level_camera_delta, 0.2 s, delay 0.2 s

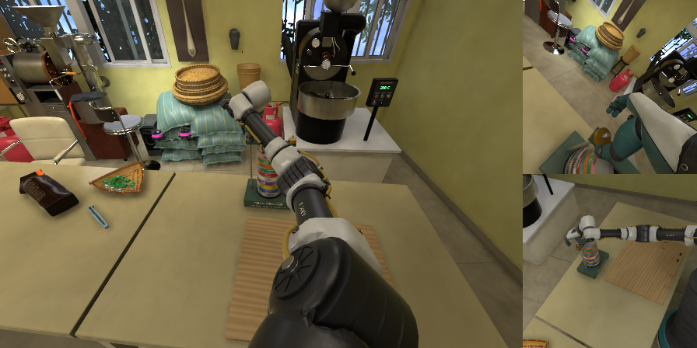R -48 420 779, -1 100 7, -17 -7 98, 62, tips 16 7 124, 24 84 125, 7 84 125, -10 40 66, -21 39 60. Base. Head -62 38. Camera 748, 0 63 78, 100 0 0

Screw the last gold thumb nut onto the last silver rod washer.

R490500502500500500485t501507500i500500500m500500500r500500500l501500500 B500500500 E501500
